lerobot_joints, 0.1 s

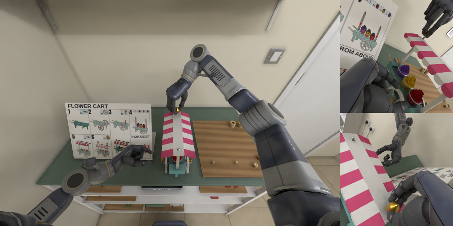R joints 9 91 -60 43 107 -108 -79, 532 -32 263, 0 0 -100, -54 84 0, 12, tips 15 32 125, 24 60 126, 6 58 125, -10 44 56, -22 42 51. L joints 107 54 -122 122 113 -27 7, 364 90 149, -2 -97 -26, -100 2 0, 14, tips 15 -26 124, 15 -68 126, 7 -44 74, -10 -40 66, -22 -40 59. Torso joints 540. Base. Head 0 41. Camera 117 1 609, 75 0 -66, 0 -100 0
{"right_j1.pos": 9.4, "right_j2.pos": 91.2, "right_j3.pos": -60.2, "right_j4.pos": 43.4, "right_j5.pos": 107.4, "right_j6.pos": -108.1, "right_j7.pos": -78.8, "right_grip.pos": 12, "right_thumb_x.pos": 14.6, "right_thumb_y.pos": 32.5, "right_thumb_z.pos": 124.5, "right_index_x.pos": 23.8, "right_index_y.pos": 60.4, "right_index_z.pos": 125.9, "right_middle_x.pos": 5.8, "right_middle_y.pos": 58.4, "right_middle_z.pos": 124.8, "right_ring_x.pos": -10.1, "right_ring_y.pos": 43.5, "right_ring_z.pos": 56.2, "right_little_x.pos": -22.0, "right_little_y.pos": 42.0, "right_little_z.pos": 50.9, "left_j1.pos": 107.2, "left_j2.pos": 54.0, "left_j3.pos": -122.5, "left_j4.pos": 121.9, "left_j5.pos": 113.2, "left_j6.pos": -27.4, "left_j7.pos": 7.2, "left_grip.pos": 15, "left_thumb_x.pos": 15.3, "left_thumb_y.pos": -26.4, "left_thumb_z.pos": 124.2, "left_index_x.pos": 15.5, "left_index_y.pos": -67.7, "left_index_z.pos": 125.7, "left_middle_x.pos": 6.5, "left_middle_y.pos": -43.6, "left_middle_z.pos": 73.9, "left_ring_x.pos": -9.8, "left_ring_y.pos": -40.0, "left_ring_z.pos": 65.8, "left_little_x.pos": -21.7, "left_little_y.pos": -39.6, "left_little_z.pos": 59.3, "t1.pos": 540.4, "forward.pos": 0.0, "left.pos": 0.0, "turn_left.pos": 0.0, "pan.pos": 0.0, "tilt.pos": 41.3}

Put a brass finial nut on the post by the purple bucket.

{"right_j1.pos": 9.3, "right_j2.pos": 91.1, "right_j3.pos": -60.2, "right_j4.pos": 43.4, "right_j5.pos": 107.3, "right_j6.pos": -108.0, "right_j7.pos": -78.9, "right_grip.pos": 0, "right_thumb_x.pos": 16.5, "right_thumb_y.pos": 45.3, "right_thumb_z.pos": 120.7, "right_index_x.pos": 22.1, "right_index_y.pos": 51.3, "right_index_z.pos": 122.9, "right_middle_x.pos": 5.7, "right_middle_y.pos": 54.1, "right_middle_z.pos": 123.0, "right_ring_x.pos": -10.2, "right_ring_y.pos": 43.7, "right_ring_z.pos": 56.1, "right_little_x.pos": -21.6, "right_little_y.pos": 42.0, "right_little_z.pos": 50.8, "left_j1.pos": 107.2, "left_j2.pos": 54.0, "left_j3.pos": -122.5, "left_j4.pos": 121.9, "left_j5.pos": 113.2, "left_j6.pos": -27.4, "left_j7.pos": 7.1, "left_grip.pos": 15, "left_thumb_x.pos": 15.4, "left_thumb_y.pos": -26.3, "left_thumb_z.pos": 124.3, "left_index_x.pos": 15.3, "left_index_y.pos": -67.6, "left_index_z.pos": 125.6, "left_middle_x.pos": 5.7, "left_middle_y.pos": -43.7, "left_middle_z.pos": 74.1, "left_ring_x.pos": -9.9, "left_ring_y.pos": -40.0, "left_ring_z.pos": 65.8, "left_little_x.pos": -21.7, "left_little_y.pos": -39.6, "left_little_z.pos": 59.4, "t1.pos": 540.4, "forward.pos": 0.0, "left.pos": 0.1, "turn_left.pos": 0.0, "pan.pos": 0.0, "tilt.pos": 41.3}
